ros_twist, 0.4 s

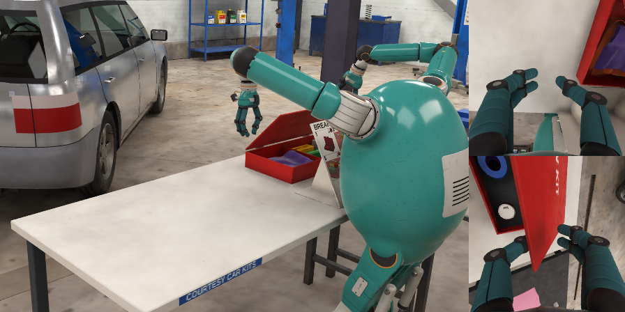R 498 -399 242, 39 0 -92, 92 0 39, 33, tips 0 -26 145, 12 25 147, -12 24 146. L 494 153 205, -10 1 -99, 2 -100 -1, 28, tips 0 23 146, 12 -22 147, -12 -22 147. Base. Camera -838 1510 717, 69 -66 -30, -68 -73 4

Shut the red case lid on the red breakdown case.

right_twist: {linear: {x: -0.036, y: -0.001, z: -0.091}, angular: {x: 0.01, y: 0.11, z: 0.00}}
right_gripper: {position: 0.101}
right_thumb: {thumb_x: 0.000, thumb_y: -0.098, thumb_z: -0.007}
right_index: {index_x: 0.000, index_y: 0.064, index_z: 0.000}
right_middle: {middle_x: 0.000, middle_y: 0.064, middle_z: 0.000}
left_twist: {linear: {x: 0.000, y: 0.000, z: 0.000}, angular: {x: 0.00, y: 0.00, z: 0.00}}
left_gripper: {position: 0.028}
left_thumb: {thumb_x: 0.000, thumb_y: 0.000, thumb_z: 0.000}
left_index: {index_x: 0.000, index_y: 0.000, index_z: 0.000}
left_middle: {middle_x: 0.000, middle_y: 0.000, middle_z: 0.000}
cmd_vel: {linear: {x: 0.000, y: 0.000}, angular: {z: 0.000}}
